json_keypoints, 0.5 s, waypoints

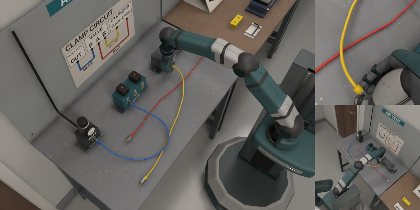R 61 -610 54, -60 -9 -80, 79 8 -60, 10, tips 15 33 124, 22 58 126, 4 58 125. Base. Camera 881 -73 1238, -42 -33 -85, -60 80 -1
{"arm": {"points": [132.7, -599.0, 150.1, 49.2, -610.8, 63.4, 73.0, -608.5, 45.3], "thumb": [15.1, 33.1, 124.1], "index": [21.6, 57.8, 126.0], "middle": [4.2, 58.4, 124.8]}, "base": [0.0, 0.0, 0.000]}

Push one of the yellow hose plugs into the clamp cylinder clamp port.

{"arm": {"points": [132.8, -607.2, 150.8, 53.5, -620.6, 61.2, 69.4, -618.6, 49.1], "thumb": [16.5, 53.9, 116.2], "index": [20.0, 43.0, 120.1], "middle": [4.4, 52.3, 122.0]}, "base": [-0.3, 0.0, 0.000]}
